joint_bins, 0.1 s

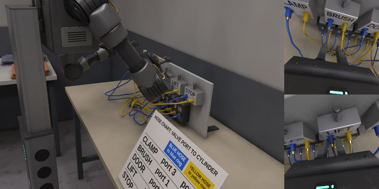R joints 34 16 -69 101 17 -86 57, 559 -75 198, 64 -6 -77, -10 -100 0, 26. L joints 5 -2 -5 118 -15 -94 13, 510 192 222, 50 -6 -87, -11 -99 0, 30. Torso joints 945. Base. Camera -258 -1161 687, 48 80 -37, 86 -51 3

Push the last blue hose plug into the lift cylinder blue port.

133 132 117 136 131 124 135 70 129 129 122 132 127 123 135 69 128 128 128 128
